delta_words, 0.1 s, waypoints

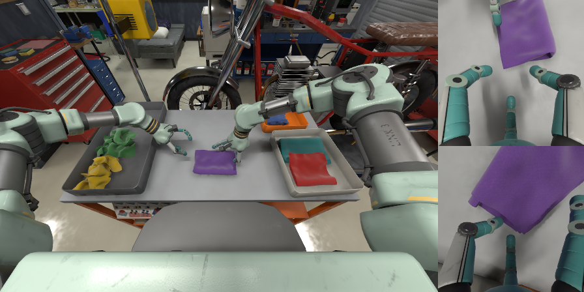R 70 568 384, -10 99 -1, -15 0 99, 85, tips 0 -25 147, 88 51 136, -22 12 147. L -165 543 419, 61 79 0, 21 -16 -96, 74, tips 0 45 147, 39 -22 147, -39 -22 146. Base. Head 0 52. Camera 1487, 0 79 61, 100 0 0

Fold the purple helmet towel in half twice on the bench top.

R left 4 down 15 near 1 open 1t500499500i500500500m500500500 L right 0 tipaway 0 open 1t500501501i500500500m500500500 B500501500 E500500
